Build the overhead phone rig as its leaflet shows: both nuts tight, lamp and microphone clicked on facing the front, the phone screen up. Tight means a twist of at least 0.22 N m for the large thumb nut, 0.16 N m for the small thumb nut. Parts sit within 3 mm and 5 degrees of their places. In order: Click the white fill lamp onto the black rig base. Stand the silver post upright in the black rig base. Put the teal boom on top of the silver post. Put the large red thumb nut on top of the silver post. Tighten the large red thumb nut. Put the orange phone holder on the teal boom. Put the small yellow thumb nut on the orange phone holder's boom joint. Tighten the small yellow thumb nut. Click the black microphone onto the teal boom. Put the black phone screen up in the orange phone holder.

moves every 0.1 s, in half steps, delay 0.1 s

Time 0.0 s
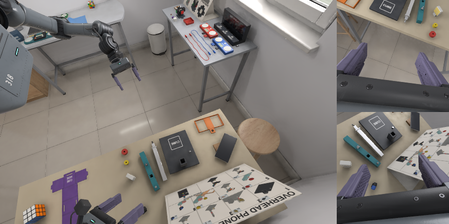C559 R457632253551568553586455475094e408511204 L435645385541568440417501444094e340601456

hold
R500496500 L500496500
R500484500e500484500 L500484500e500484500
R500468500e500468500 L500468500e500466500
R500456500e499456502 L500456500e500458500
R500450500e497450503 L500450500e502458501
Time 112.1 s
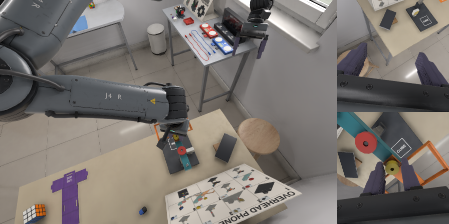C559 R495643311500600499401500514032e437531288 L573620395478568430405501531094e571576513

R500500500500384500500e504496498
R500500500500384500500
R501498498500384500500
R500500500500382500500
R500500500500382500500
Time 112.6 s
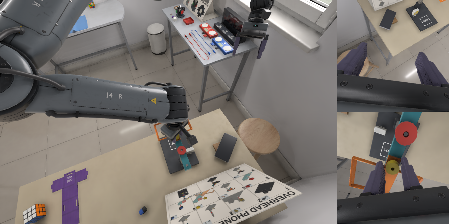C559 R495643311501600499444500417032e438530288 L573620395478568430405501531094e571576513

R500500500500382500500e505492497
R500498500500384500500
R500498500500384500500
R497500500500382500500
R497500500500408500500
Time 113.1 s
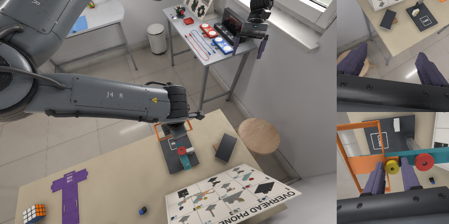C559 R494643311501600500551500414032e439529288 L573620395478568430405501531094e571575513

R500500500500458500500
hold
hold
R500500500500500500500
hold
hold
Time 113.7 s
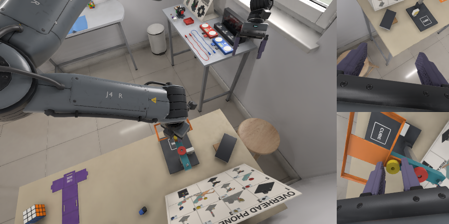C559 R494643311501600501581500442032e438529288 L573620395478568430405501531094e571575513

R500500500500500500467
hold
hold
hold
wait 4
R500500500500528500500
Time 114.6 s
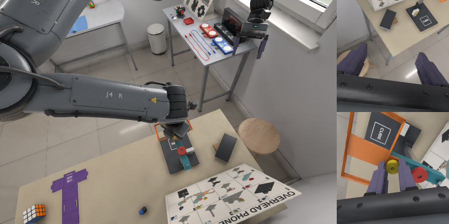C559 R494643311501600501581500442024e438529288 L573620395478568430405501531094e571575513

R499500502500574500500
R499500502500606500500
R499500502500616500500
R499502502500616500500
R500500500502616501500
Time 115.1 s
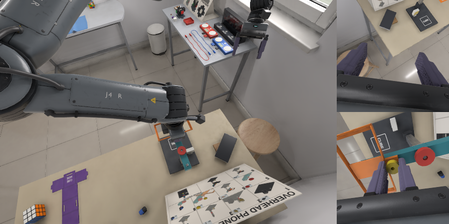C559 R494643312502600500513499401024e438530288 L573620395478568430405501531094e571575513

R500500500502618501500e503496497
R500502500500618500500
R500500500500618500500
R500502500500616500500
R499502502500616500500
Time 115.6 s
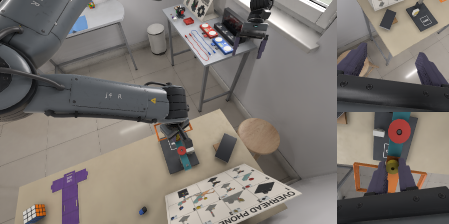C559 R495643311501600499416500445024e438530288 L573620395478568430405501531094e571575513

R499502502500618500500
R499502502500618500500
R499502502502618501500
R499502502502618501500e504500498
R498502499502618501500
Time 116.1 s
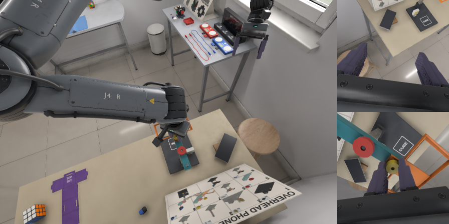C559 R495643310500600499415501552024e437531289 L573620395478568430405501531094e571575513

R498502499502616501500
R497502500500616503500
R499502502502618501500
R500502500500618500500
R502502501500618500500
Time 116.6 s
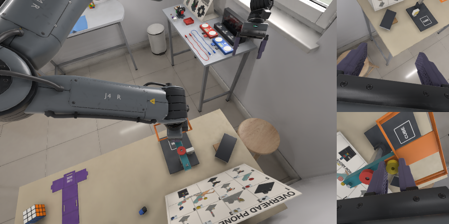C559 R494643310499600500510500599024e436531289 L573620395478568430405501531094e571576513

R502500501500616500500e504498498
R500500500500590500515
R500500500500544500509
hold
hold
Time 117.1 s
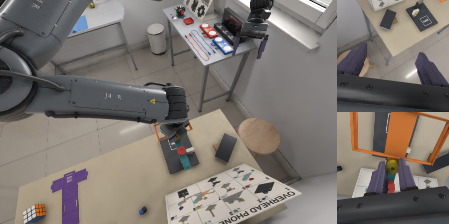C559 R494643310499600501575500566024e437531288 L573620395478568430405501531094e571576513

hold
hold
hold
hold
R500500500500474500500
R500502500500430500500
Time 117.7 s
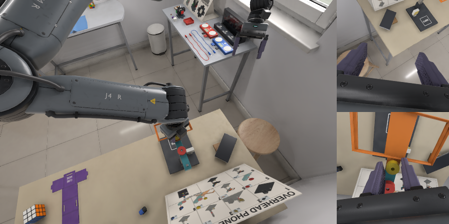C559 R493643310499600501573500568033e437531288 L573620395478568430405501531094e571576513

R500502500500400500500
R500500500500392500500
R500500500500390500500
R500500500500390500500
R500502500500414500500
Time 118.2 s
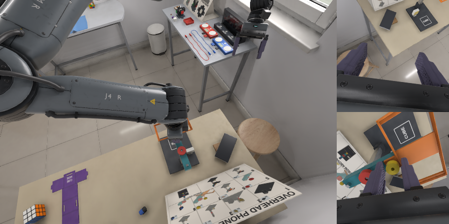C559 R494643310499600500487500599033e437531289 L573620395478568430405501531094e571576513

R500502500500460500500
hold
hold
R500500500500500500467
hold
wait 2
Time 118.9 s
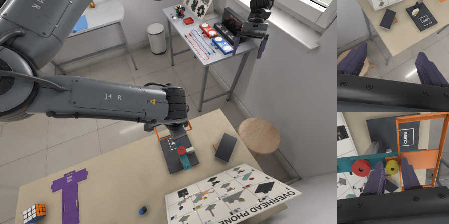C559 R494644310499600500459500591033e437532289 L573620395478568430405501531094e571576513

hold
hold
R499498502500506500500
R499498502500542500500
R498498499500580500500e503496500
